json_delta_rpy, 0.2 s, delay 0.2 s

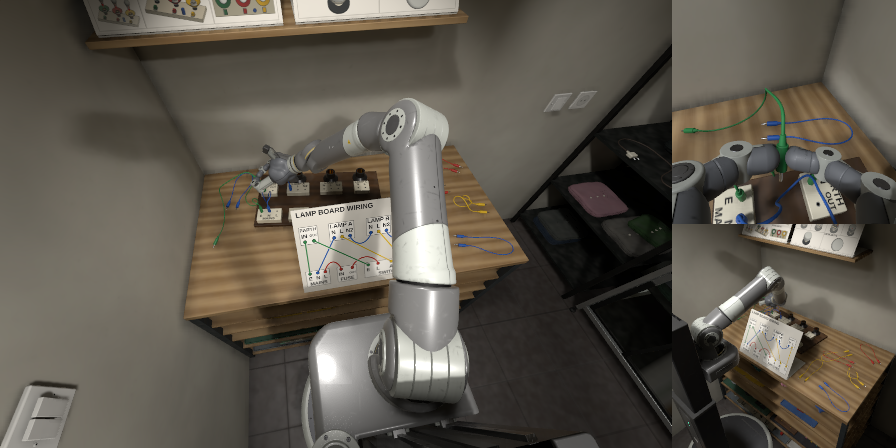R 751 320 169, 31 81 -51, 93 -36 0, 4, tips 0 -16 158, 30 126 156, 0 11 160, -30 126 156. Base. Head -9 55. Camera 12 145 876, 56 -9 -82, -16 -99 0

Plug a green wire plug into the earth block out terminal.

{"arm": {"position": {"x": 27.5, "y": -7.3, "z": -25.4}, "rotation": {"roll": 2.2, "pitch": -1.0, "yaw": 3.7}, "grip": 0.00}}
